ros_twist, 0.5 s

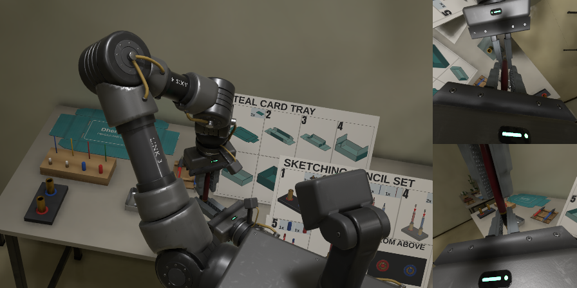R 369 375 923, 31 95 0, 95 -31 -1, 10. L 365 364 977, 0 1 -100, -77 64 0, 22. Base. Camera -545 -5 1950, 71 28 -65, 43 -90 9

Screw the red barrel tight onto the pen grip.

right_twist: {linear: {x: 0.000, y: 0.000, z: 0.000}, angular: {x: 0.00, y: 0.00, z: 0.00}}
right_gripper: {position: 0.006}
left_twist: {linear: {x: 0.001, y: 0.001, z: 0.001}, angular: {x: 0.00, y: 0.00, z: 0.00}}
left_gripper: {position: 0.013}
cmd_vel: {linear: {x: 0.000, y: 0.000}, angular: {z: 0.000}}
